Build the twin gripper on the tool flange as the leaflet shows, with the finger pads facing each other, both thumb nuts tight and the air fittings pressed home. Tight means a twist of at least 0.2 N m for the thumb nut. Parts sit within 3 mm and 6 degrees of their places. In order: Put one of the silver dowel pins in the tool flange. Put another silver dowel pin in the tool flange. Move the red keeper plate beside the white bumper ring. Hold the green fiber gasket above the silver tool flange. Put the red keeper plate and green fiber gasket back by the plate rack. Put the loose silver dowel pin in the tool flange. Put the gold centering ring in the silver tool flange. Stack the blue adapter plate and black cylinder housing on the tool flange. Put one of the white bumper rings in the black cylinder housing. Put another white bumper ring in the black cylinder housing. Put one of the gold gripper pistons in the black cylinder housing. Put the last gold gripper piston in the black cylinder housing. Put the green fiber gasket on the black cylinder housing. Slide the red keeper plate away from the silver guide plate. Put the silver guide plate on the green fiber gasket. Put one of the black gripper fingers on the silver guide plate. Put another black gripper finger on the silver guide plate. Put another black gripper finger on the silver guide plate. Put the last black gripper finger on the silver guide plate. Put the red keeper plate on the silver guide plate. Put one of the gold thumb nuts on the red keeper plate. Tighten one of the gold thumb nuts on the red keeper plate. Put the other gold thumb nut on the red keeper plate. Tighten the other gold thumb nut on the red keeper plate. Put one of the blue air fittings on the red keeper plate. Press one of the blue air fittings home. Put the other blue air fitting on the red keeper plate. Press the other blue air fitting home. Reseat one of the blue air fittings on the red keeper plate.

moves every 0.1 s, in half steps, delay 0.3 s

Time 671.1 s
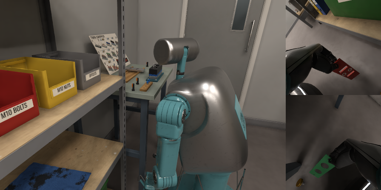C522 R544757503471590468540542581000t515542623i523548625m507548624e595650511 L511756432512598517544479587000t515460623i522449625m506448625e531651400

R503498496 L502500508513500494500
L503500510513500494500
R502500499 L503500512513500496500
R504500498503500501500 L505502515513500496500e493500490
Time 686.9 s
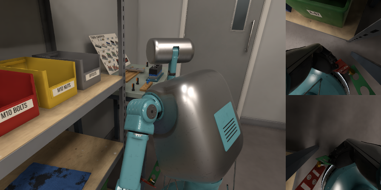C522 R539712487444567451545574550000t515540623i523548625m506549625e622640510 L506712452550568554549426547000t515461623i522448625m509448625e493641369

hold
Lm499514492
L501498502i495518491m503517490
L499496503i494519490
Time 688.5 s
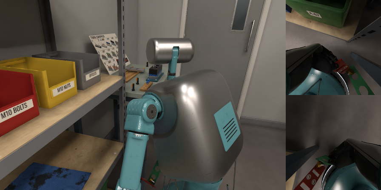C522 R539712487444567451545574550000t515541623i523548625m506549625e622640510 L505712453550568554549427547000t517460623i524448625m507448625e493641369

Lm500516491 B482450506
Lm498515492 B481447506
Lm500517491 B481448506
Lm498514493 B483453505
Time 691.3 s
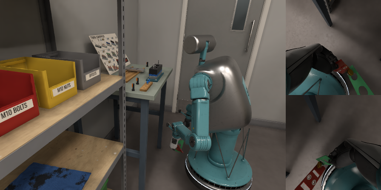C522 R594712581462567436528574561000t515541623i523548625m505549625e666640631 L572712539532568566533427559000t515460623i524449625m507447625e587641458

Ri496487494m497483490 B513447522
B511452520
B510457518
Rt505530484i496485492m499487492 B509463516
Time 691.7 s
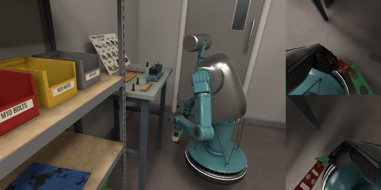C522 R595712604467567433524574563000t515541623i523548625m508550625e664640658 L576712560526568568528427562000t515460623i524449625m507447625e597641480

Ri496484492m499488493 B507469513
B505475510
Ri496488494m500489494 Lt507467482 B504482507
Ri496489495m498486492 B503489505
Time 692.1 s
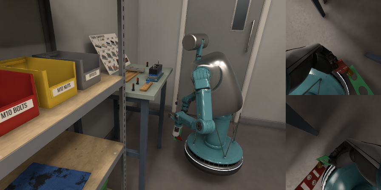C522 R595712618470567432520574564000t515541623i522548625m505549625e661640673 L579712573523568570525427563000t515460623i524449625m507447625e602641491

hold
Ri495490495m501490494
Ri494492497m499487492
Rm497484491
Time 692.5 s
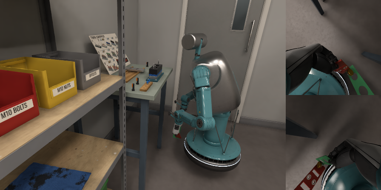C522 R595712625472567431519574564000t515540623i526547625m505549625e659640682 L579712580521568570524427564000t515460623i524449625m507447625e605641499

Ri495488495m496481489
Rt504529485i495485493m498484491
hold
Rt504530484i495488494m499487492
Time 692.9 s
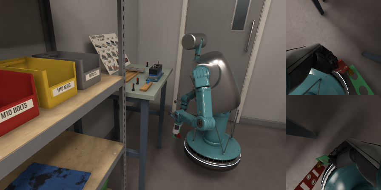C522 R595712625472567431519574564000t516541623i524549625m507550625e660640681 L579712580521568570524427564000t516460623i524449625m507447625e605641499

Rt504531484i495492496m499488493
hold
Ri495490495
R500500500i495486494m498486492
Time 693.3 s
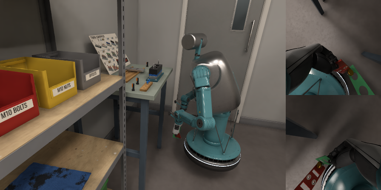C522 R595712625472567431519574564000t515540623i526547625m506549625e660640681 L579712580521568570524427564000t516460623i524449625m507447625e605641499

hold
hold
Ri496483492m498485491
Ri497482491
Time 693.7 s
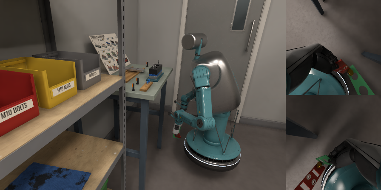C522 R595712625472567431519574564000t516541623i524549625m507550625e660640682 L579712580521568570524427564000t516460623i524449625m507447625e605641499

Ri497483492
Ri496487494m499488493
hold
hold
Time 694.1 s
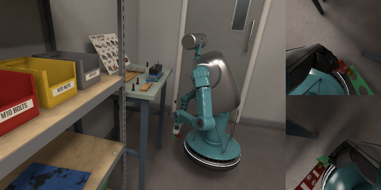C522 R595712625472567431519574564000t515540623i523548625m506549625e660640682 L579712580521568570524427564000t516460623i524449625m507447625e605641499

Rm499487492
hold
L500498500
R500496500i496487494m500489494e505498493 L500494500
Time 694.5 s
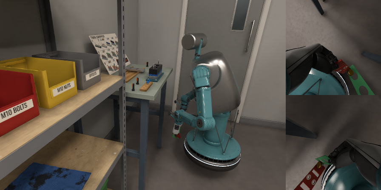C522 R595712625472567431519574564000t515541623i524548625m506549625e660640682 L579712580521568570524427564000t516460623i524449625m507447625e605641499

R500488500e513494485 L498490501e516492506
R499482498499500503500i496485493m500490495e516486479 L498482501e528488511
R497476499i498478488e516482477 L500476500e527480509
R500470500m502493496e514476478 L500470500501500502500e522474509
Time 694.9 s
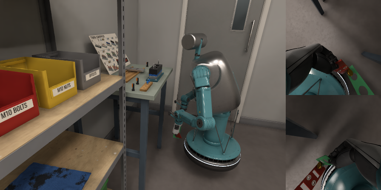C522 R595712625472567431519574564000t515541623i522548625m505549624e660640681 L579711580521568570524427564000t516460623i524449625m507447625e605641499

R500464500t502530484i496485492m504496498e515470480 L500464500e522470509
R500458500i496487494m503494497e514468478 L500458500t507467482m498516490e520466510
R499454498m499486492e515466480 L501454502e520464508
R500448500t502529485m498484491e513464481 L500448500e520464508
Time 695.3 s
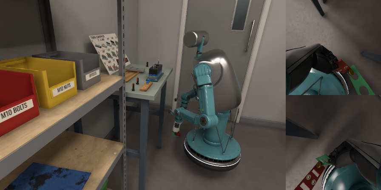C522 R594707625471567431518574565000t516540624i523548625m503549625e664636677 L579706580521568570524427564000t515460623i524449625m507447625e611637501

R500450500e512464483 L500450500e519464507
R499458498m499486492e510466484 L501458502e514464506
R498462501e506466486 L501462502e512464507
R500462500e507464488 L500460500e512464507
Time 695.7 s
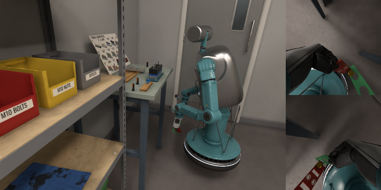C522 R594696625471567431518574565000t516541623i524549625m506550625e667629672 L579696580521568570525427564000t516460623i524449625m506448625e615630503

R502460499e507464488 L500460500e512464506
R500458500e507464488 L500458500e512464506
R500460500e506464488 L500460500e512464506
R499458498e507464488 L500458500e512464506
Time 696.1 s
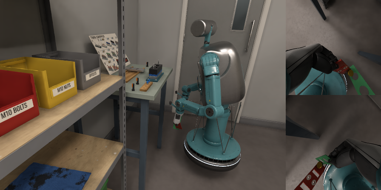C522 R594687625471567431518574564000t516541623i524549625m505550625e669621669 L579687580521568570525427564000t516460623i524449625m506448625e618622505

R499458498e506464488 L501460502e509464505
R500460500e506464488 L501462502e509462505
R500460500e506462488 L500458500e510462506
R500458500e506462488 L500456500e510462506
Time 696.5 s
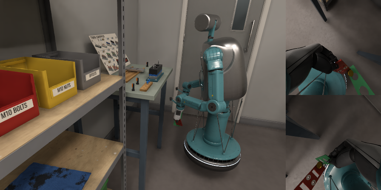C522 R594678625471567431518574564000t516541623i524549625m505550625e670613666 L579678580521568570525427564000t516460623i524449625m506448625e621614506

R500460500e506462488 L500460500e509462505
R500460500e504462489 L500462500e509462505
R499456498e504462489 L501456502e509462505
R501458497e504462489 L503456501e509462505
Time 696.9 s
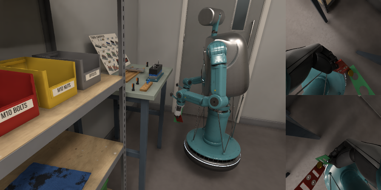C522 R594669625471567431518574565000t516541623i524549625m505550625e672605664 L579669580521568570525427564000t516460623i524449625m506448625e623606508

R502460499e504462489 L502460499e509462505
R500460500e504462489 L500462500e507462505
R500460500e504462489 L500460500e507462505
R500462500e504462489 L500460500e507462505
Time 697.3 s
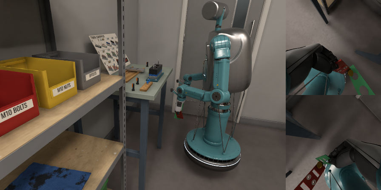C522 R594659625471567431518574565000t516541623i524549625m505550625e673595661 L579659580521568570525427564000t516460623i524449625m506448625e625595509

R502458499e504462489 L501458502e508462507
R502458499e502462490 L501458502e508462507
R499462498t501529485m499487493e502462490 L500462500e507462505
R499460498e502462490 L500460500e507462505
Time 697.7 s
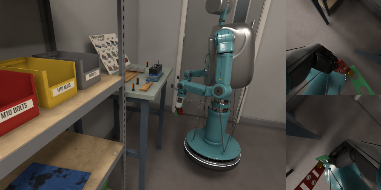C522 R594651625471567431518574564000t516541623i524549625m505550625e674586658 L579650580521568570524427564000t516460623i524449625m506448625e627587511

R500460500e502462490 L500460500e507462505
R500460500m498485491e502462490 L501460502e507462505
R500458500m497484490e502462490 L501460502e507462505
R500458500e502462490 L502460499e507460505
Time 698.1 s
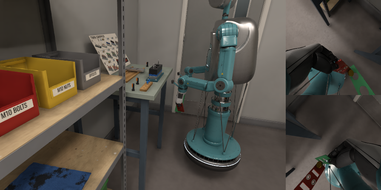C522 R594642625471567431518574564000t516541623i524549625m507550625e674578656 L579641580521568570525427564000t516460623i524449625m506448625e628579512

R499462498m499487493e501460488 L502460499e507460505
R501460497e501460488 L500458500e506460508
R502458499e501460488 L500458500e506460508
R502458499e501460488 L502458499e506460508
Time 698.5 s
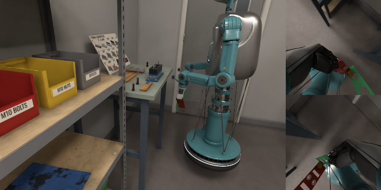C522 R594634625471567431518574565000t515541623i523549625m506549625e675572655 L579634580521568570525427564000t516460623i524449625m506448625e629572513

R500460500t501529485m498486492e501460488 L502460499e506460508
R500460500e500460487 L501460502e507460510
R500460500e501460484 L501460502e507460510
R500462500m497485491e499460485 L500462500501500497500e507460510
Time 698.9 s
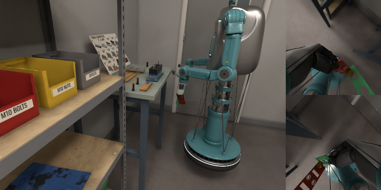C522 R595625625471567431518574565000t515541623i523549625m506550625e675563652 L579625579521568570525427564000t516460623i524449625m506448625e631563515

R500468500500500500500e499460485 L500468500e506460513
R499474498e499466485 L501474502e508466512
R501480497e500478487 L503480501e509476509
R502486499 L500486500
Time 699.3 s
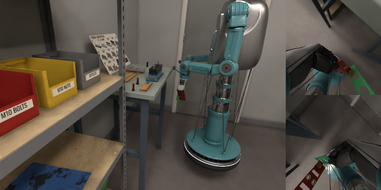C522 R595617625471567431518574564000t515541623i523548625m507550625e676554649 L579616579521568570524427564000t516460623i524449625m506448625e632555517

Re501496488 L500494500e506496508
hold
hold
hold
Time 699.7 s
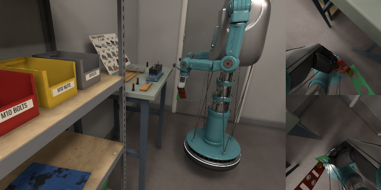C522 R595612625472567432519574565000t515541623i523548625m507550625e676549646 L579612579521568570524427564000t516460623i524449625m506448625e634549519

hold
R500494500 L500494500
R500486500e498488519 L500486500e489488486
R498478501e494474529 L501478502e480474476
R497470499e494464529 L498468501e481464478
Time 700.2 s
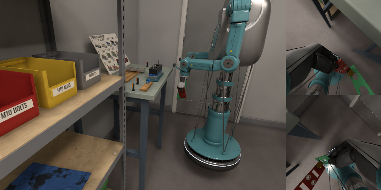C522 R595612625472567432519574565000t515541623i523548625m507550625e676549645 L579612579521568570524427564000t516460623i524449625m506448625e635549520

R499462498e494460525 L500462500e482458480
R500452500e497456517 L500454500e483454479
R502446499e500456513 L500446500e483452479
R500450500e500456513 L500448500e489454486
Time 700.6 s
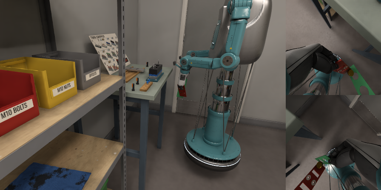C522 R595607625471567432519574565000t515541623i523548625m507550625e675542651 L579606580521568570524427564000t516460623i524449625m506448625e631542515

R500456500e499458507 L501456502e495456494
R500458500e499458503 L500460500e499458498
R500458500e500458500 L500458500e500458500
R499458498e500458500 L500458500e500458500
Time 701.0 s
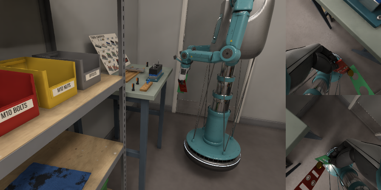C522 R595596625472567432519574565000t515541623i523548625m507550625e675532653 L579595579521568570524427564000t516460623i524449625m506448625e628532512

R499460498i496488494m498484490e499458498 L501460502e500458500
R500458500e500458500 L501458502e500458500
R500456500i496486493m498485491e500458500 L500456500e502458499
R500458500i497480490m500488494e500458500 L500458500e502458499
